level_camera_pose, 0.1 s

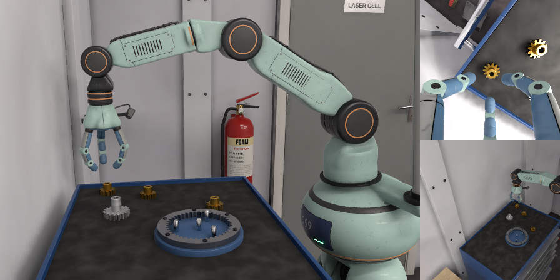R -265 282 1006, 1 100 0, 33 0 -94, 47, tips 0 -35 147, 26 15 147, -26 15 147. Base. Camera 364, 0 22 98, 100 0 0
R434570501501600500533500406047t500500500i500500500m500500500 B500500500

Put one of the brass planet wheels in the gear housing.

R433573501500600500533500406026t500511496i483490493m517490493
